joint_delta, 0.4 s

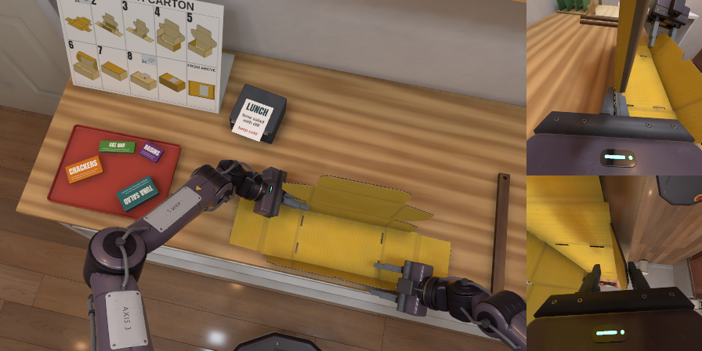R joints 58 64 -96 105 -27 12 29, 424 -129 925, 13 71 -70, -98 0 -18, 50. L joints 67 34 -108 59 -12 52 -132, 564 74 927, 0 -90 -44, -100 0 0, 2. Torso joints 855. Base. Camera 258 108 2023, 31 7 -95, 21 -98 0

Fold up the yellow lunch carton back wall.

R468542496497575529420500 L500501500503502498498498
